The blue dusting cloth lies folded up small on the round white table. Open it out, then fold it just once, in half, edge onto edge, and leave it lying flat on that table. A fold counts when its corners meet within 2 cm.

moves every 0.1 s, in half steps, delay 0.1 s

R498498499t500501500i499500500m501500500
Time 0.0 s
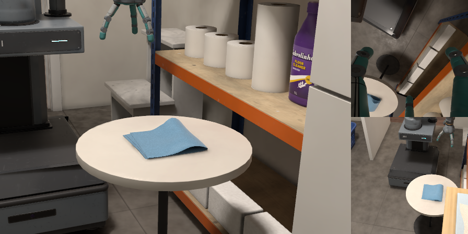C519 R466564627500600500592500540142t500418647i571541647m429541647e430432628

R502500488t500512500i490494500m510494500
R505504473
R509508445t500511499i491495499m509495499
R515514419t500507499i491495499m509495499
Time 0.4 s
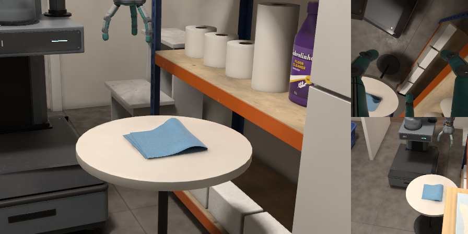C519 R467565625500600500592500540125t500429647i561535647m439535647e430432627

R519518389t500506500i492495500m508495500
R523524366500502500500t500505500i496497500m504497500
R527528348t500505500i497498500m503498500
R527530338t500501501i490495500m510495500
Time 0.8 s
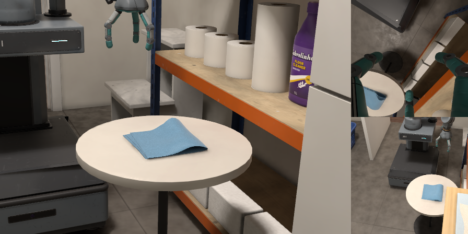C519 R470568608500600501592500540109t500437647i554531647m446531647e433435618

R528530334498502499500t500501500i498499500m502499500
R528530331t500502500i495498500m504498500
R528530331i504502500m496502500
R529530330497502500500t500501500
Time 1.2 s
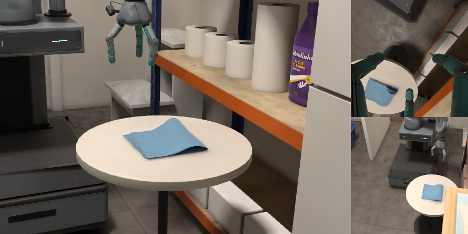C519 R474573582500600501592500539100t500439647i549528647m451528647e437442602

R531530331
R530530332
R530530332498502499500
R530530332
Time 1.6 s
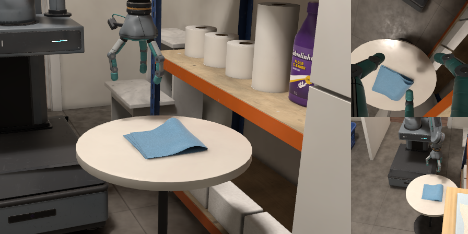C519 R479578555499600501592500538104t500440647i552530647m448530647e439452586

R527536336
R526544343498502499500
R524554361
R519562386
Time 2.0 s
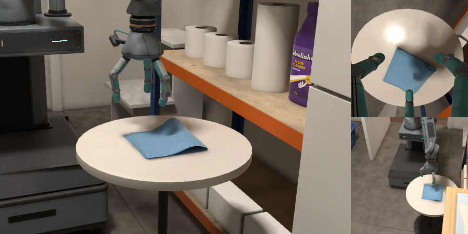C519 R483584529500600501593500537104t500440647i552530647m448530647e440466571

R515560416
R509550442
R505532465
R503516481
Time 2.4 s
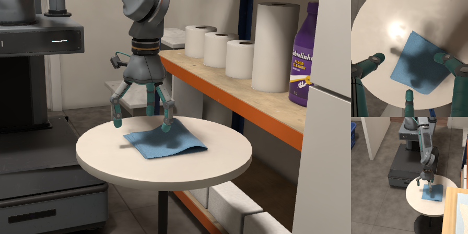C519 R485593516500600501593500537104t500440647i552530647m448530647e442482562

hold
hold
hold
hold
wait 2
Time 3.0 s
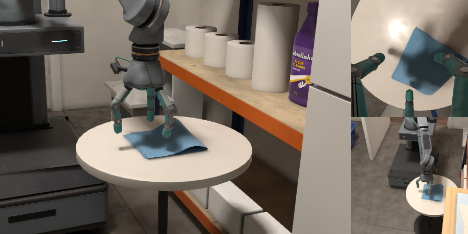C519 R485595514500600500593500537104t500440647i552530647m448530647e442485560

R499496502
R499494502
hold
hold
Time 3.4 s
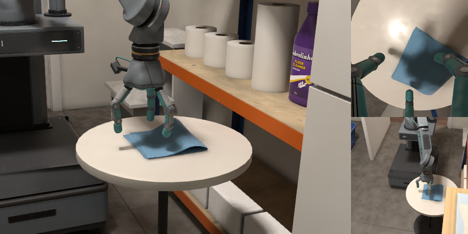C519 R485595514500600500593500537104t500440647i552530647m448530647e442485561

hold
R499510504
R501524508
R501532508
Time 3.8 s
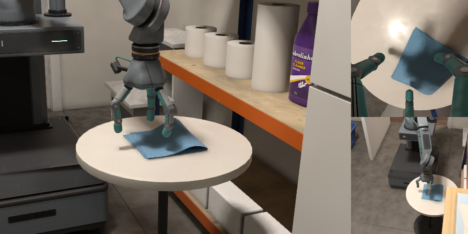C519 R485595515500600500593500537104t500440647i552530647m448530647e442485561

R501534508
R499530504
R500526503
R499516502
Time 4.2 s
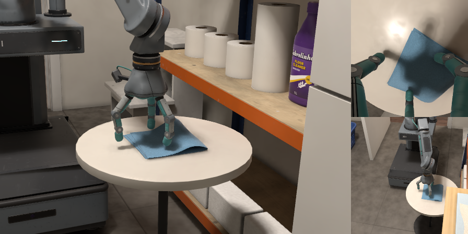C519 R486601516500600500593500537104t500440647i552530647m448530647e443489560

hold
hold
hold
hold
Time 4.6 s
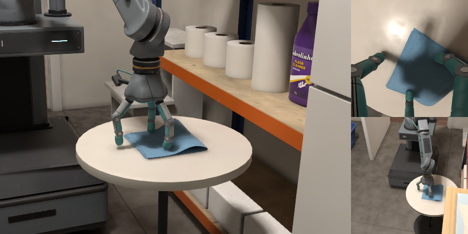C519 R486603516500600500593500537104t500440647i552530647m448530647e443490560

hold
hold
hold
R500500500
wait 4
R497498500
hold
R497500500
hold
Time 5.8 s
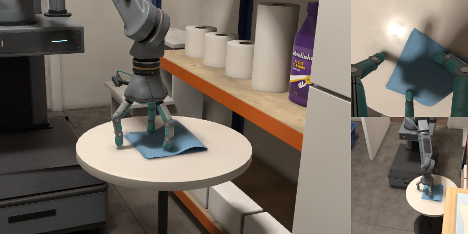C519 R486603516500600500593500537104t500440647i552530647m448530647e443490560

hold
R500500500
Ri492495500m508495500
Ri486492500m514492500
Ri487493501m513493501
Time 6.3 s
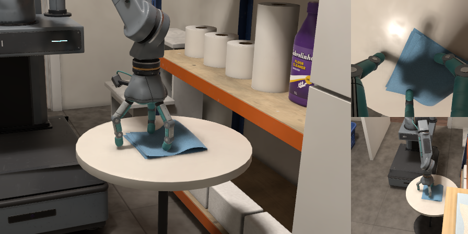C519 R486603516500600500593500537100t500440647i550529646m451528647e443491560

Ri489494501m511494501
Ri490494501m510494501
Ri489494500m511494500
Ri489494500m511494500
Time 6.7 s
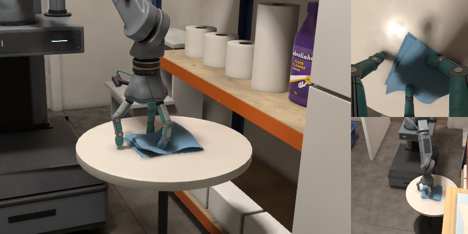C519 R486603516500600500593499537084t500439647i540523648m462521648e443491560

Ri489494500m511494499
Ri490494500m511494499
Ri489494500m511494499
Ri489494499m509496499
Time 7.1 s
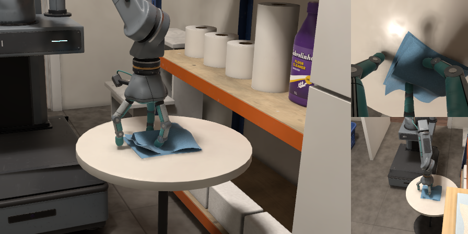C519 R486603516500600500593499537071t500439647i532518648m470516648e443491560

hold
hold
hold
hold
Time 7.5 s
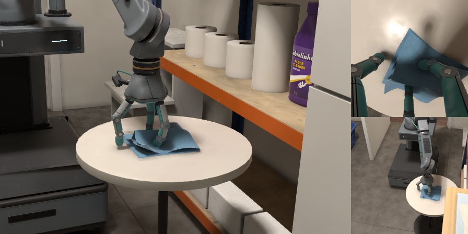C519 R486603516500600500593499537064t500439647i525514648m473514648e443491560

Rt500514500
Rt500520501
Rt500510504
Rt500507504
Rt500509503
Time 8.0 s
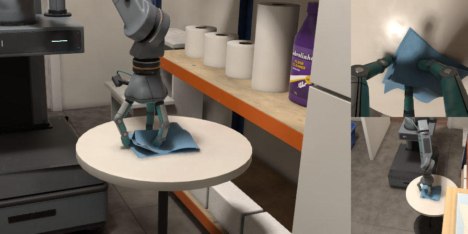C519 R486603516500600500593500537053t500455648i525514648m473513648e443491560

Rt500514501
Rt500516499
Rt500517498
Rt500517498
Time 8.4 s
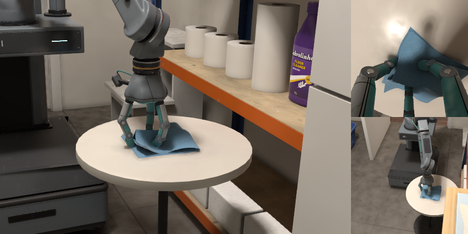C519 R486603516500600500593500537045t500466651i525514647m473513648e443491560

Rt500516497
Rt500515496
hold
hold
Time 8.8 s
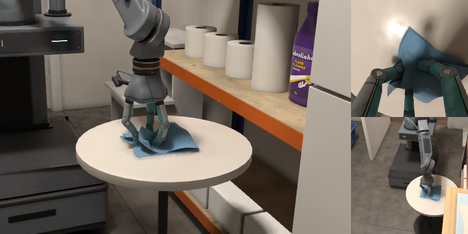C519 R486603516500600500593500537030t500486648i524514647m475513648e443491560

Rt500502500
hold
hold
R497490500
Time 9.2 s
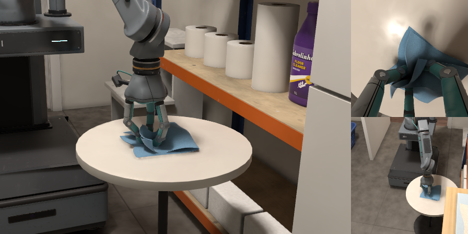C519 R486603516500600500593500537027t500491647i524514647m475513648e443491560

R497482500
R497482500
R499486502
hold
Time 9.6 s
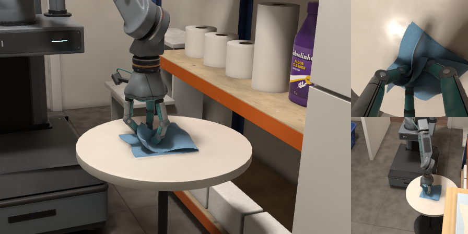C519 R486601516500600500593500537024t500492647i522513647m478513647e443489560

hold
hold
hold
hold
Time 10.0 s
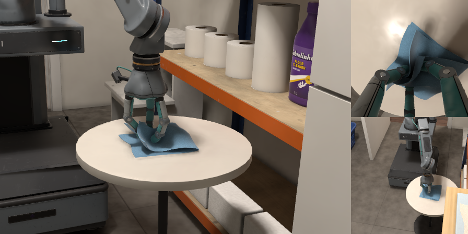C519 R486601516500600500593500537024t500492647i522513647m478513647e443489560

Rt500504498i498499500m502499500
Rt500508496i491495499m509495499
Rt500507496
Ri491495498m509495498
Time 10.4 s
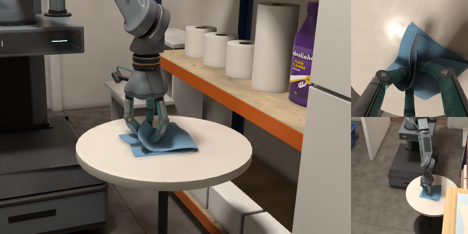C519 R486601516500600500593500537015t500496645i518511647m481511647e443489560

Ri490494497m510494497
Ri490494497m510494497
Ri490494496m510494496
Ri489494495m511494495
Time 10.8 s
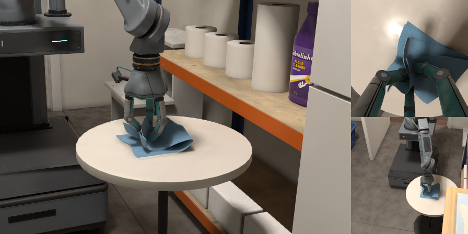C519 R486601516500600500593500537008t500496644i514508647m487508647e443489560

Ri488494495m511494495
hold
Rm511494495
Ri487494494m512494495
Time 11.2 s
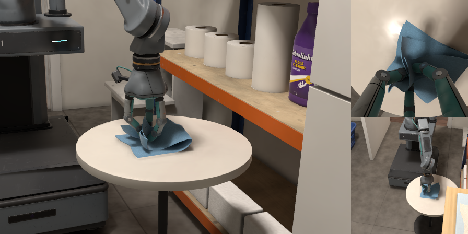C519 R486601516500600500593500537007t500495645i514507647m487507647e443489560

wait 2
R506486502m512494494
R515474507
R533464514
R546462520
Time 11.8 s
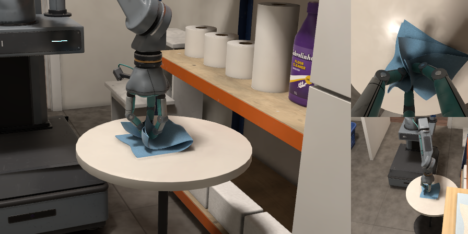C519 R487599517500600500593500537006t500494645i513506647m487506647e443488561

R558468524
R562478528
R555486525
R543490520
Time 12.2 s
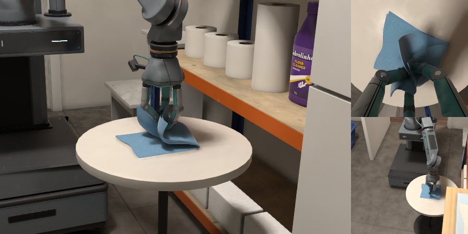C519 R496594520500600500593500537006t500495645i513505647m488506647e447488564

R527494512
hold
hold
hold
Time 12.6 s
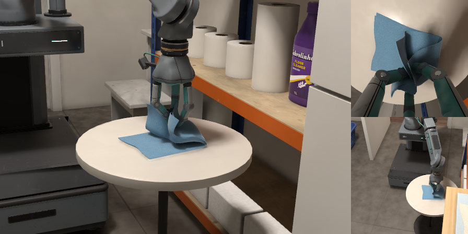C519 R501594522500600500593500537006t500495645i513505647m488506647e449491566

hold
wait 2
R499496502t500492498i505505499m494504499
Rt500491500
Rt500488501i505505499
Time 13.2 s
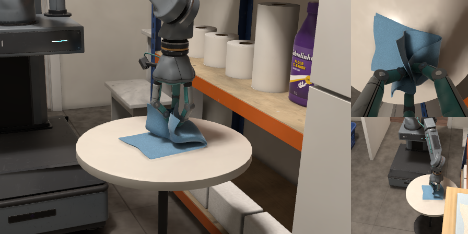C519 R501594522500600500593500537009t500491644i513506646m487507646e449491566

Rt500484504i507505500m493505500
Rt500484503i508505500m492505500
Rt500484502i508505500m492505500
Rt500484501i509505501m491505501
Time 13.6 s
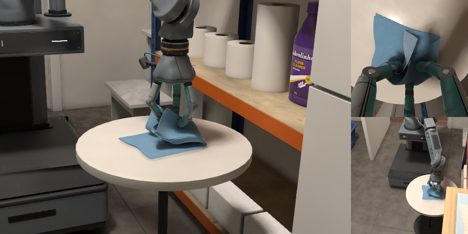C519 R501594522500600500593500537035t500473647i522512646m478513646e449491566

Rt500484500i508505500m492505500
Rt500484499i506503500
Rt500485499i503502500m497502500
Rt500490499
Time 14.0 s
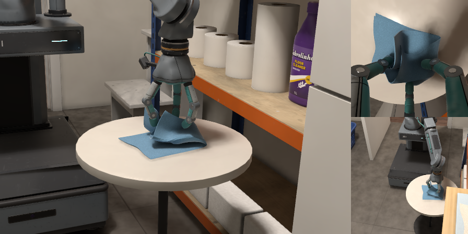C519 R501594522500600500593500537062t500453647i530517646m470518646e449491566

hold
hold
hold
hold
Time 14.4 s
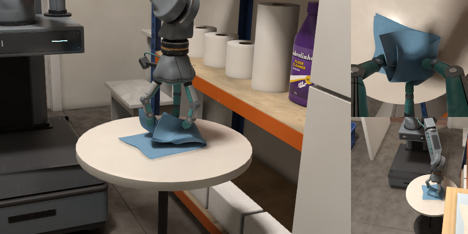C519 R501594522500600500593500537067t500446647i531518646m469518647e449491566

hold
R500480500
R494464498
R472456490
R445466478
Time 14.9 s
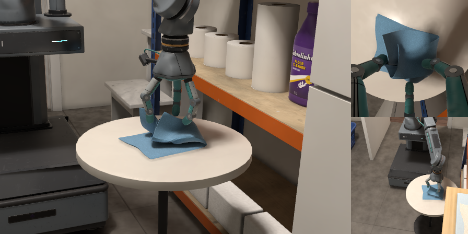C519 R500591522500600500593500537067t500446647i531518646m469518647e449489567

R423486467
R413506464
R420514468
R438514475
